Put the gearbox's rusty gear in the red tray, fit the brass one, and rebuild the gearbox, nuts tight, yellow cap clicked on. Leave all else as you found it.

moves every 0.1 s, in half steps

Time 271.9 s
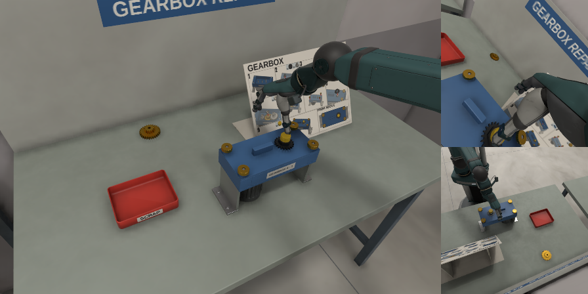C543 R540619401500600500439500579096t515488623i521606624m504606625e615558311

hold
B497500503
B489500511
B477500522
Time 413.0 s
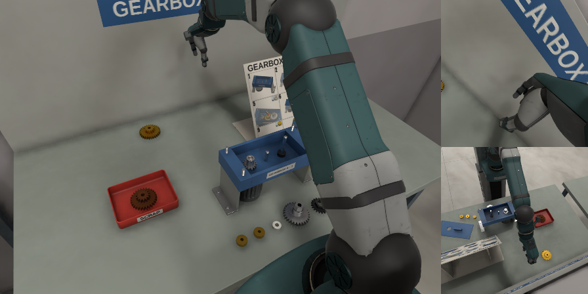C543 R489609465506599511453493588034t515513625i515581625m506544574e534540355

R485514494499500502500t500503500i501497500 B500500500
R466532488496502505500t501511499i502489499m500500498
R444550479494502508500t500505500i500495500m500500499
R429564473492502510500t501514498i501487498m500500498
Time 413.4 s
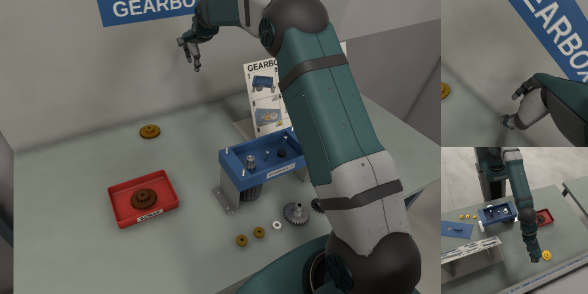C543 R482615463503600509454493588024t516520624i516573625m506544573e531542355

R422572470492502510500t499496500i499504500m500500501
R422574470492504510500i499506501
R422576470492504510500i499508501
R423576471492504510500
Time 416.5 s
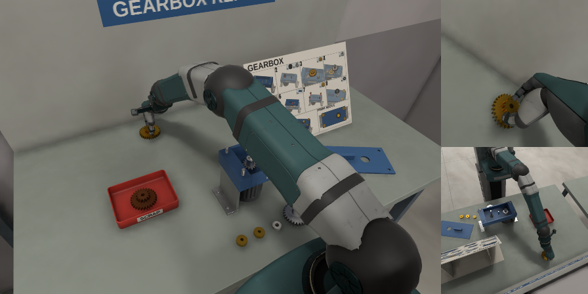C543 R444668447487599494459500591018t515524624i515570625m507544572e510574361

Rt502520495i503480495m500500497
Ri503480494m500500497
Rm500500497
Rt501520495m500500497
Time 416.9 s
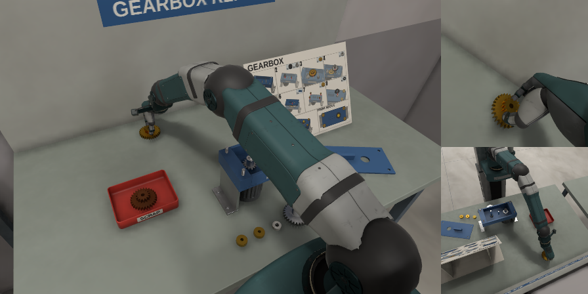C543 R444668447487599494459500591017t515524624i515569625m507544569e510574361

hold
Rm500500497
R501500498
hold
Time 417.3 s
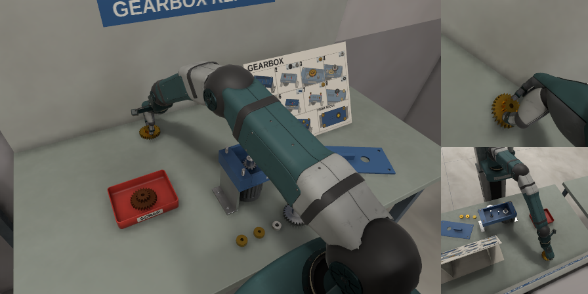C543 R444668446487599494459500591017t515524624i516569625m507544565e510574361

Rm500501498
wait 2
R501498498
hold
R501494498
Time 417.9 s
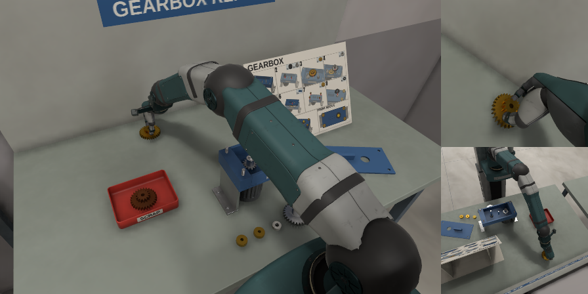C543 R444668446487599494459500591018t515524624i516569625m507545563e510574361

R501490498
R504476500t503521494i503479494
R512460496500502500500t503524493i503477493
R536440491500504500500t503525492i503476492
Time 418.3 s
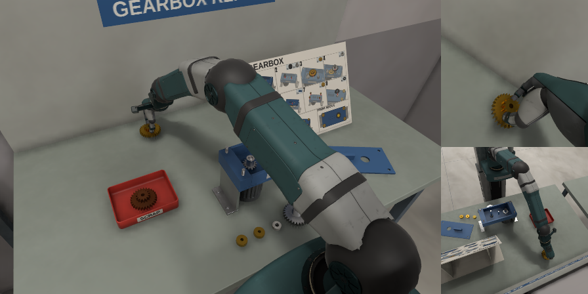C543 R445664446487599494459500591018t515524624i516569625m507545563e511569360

R563426485500506500500
R579422481500508500500
R585424479500510500500
R587430478498510499500
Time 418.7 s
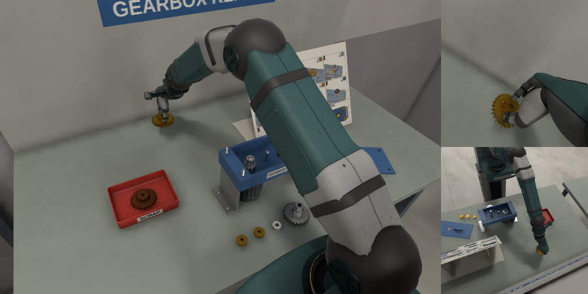C543 R458651443487599495464499593017t515525624i516569625m507545563e520549355

R592432477498510499500
R592434475498512499500
R592432475498512499500
R593432478498512499500
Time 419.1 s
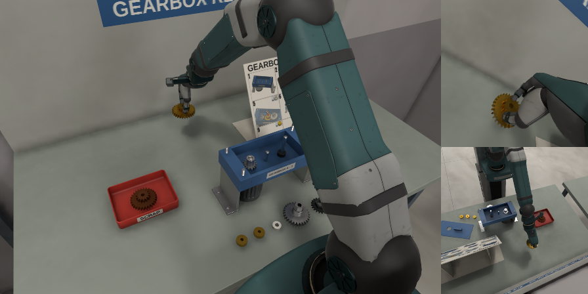C543 R477636437486599496472499596017t515525624i516569625m507545563e531533347

R593432480498512499500
R593434480498514499500
R593434478500514500500
R597436475500514500500
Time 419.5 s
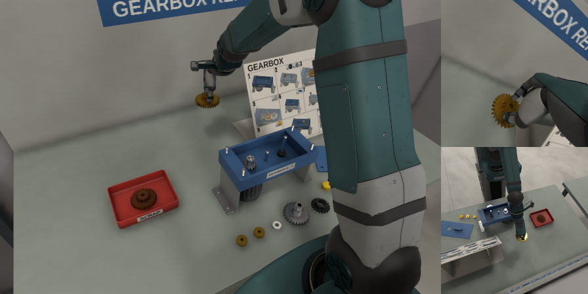C543 R499621432486599498483499599017t515525624i516569625m507545563e541522336

R599438474498516499500
R599438476498516499500
R593440478498516499500
R575450481498514499500t504524493
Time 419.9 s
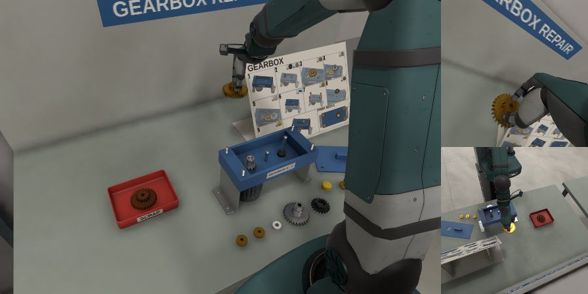C543 R519608427486599500495500600017t515525624i516569625m507545563e550515323

R556464486498510499500
R531480493
hold
R504498502
